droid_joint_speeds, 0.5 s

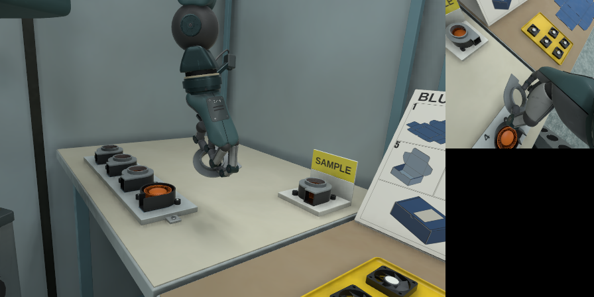R joints 77 57 122 -9 49, 180 -358 114, 38 35 -85, -44 -74 -50, 26, tips 16 19 106, 16 76 107, 6 44 63. Torso joints 914. Base. Camera -354 -562 286, 92 31 -24, 33 -94 5

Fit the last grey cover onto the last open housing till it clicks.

[-0.07, 0.00, -0.05, 0.67, 1.42, 0.88, 0.000, 0.000, 0.000, 0.000, 0.000, 0.000, 0.000, 0.000, 0.000, 0.000, 0.000, 0.000, 0.000]
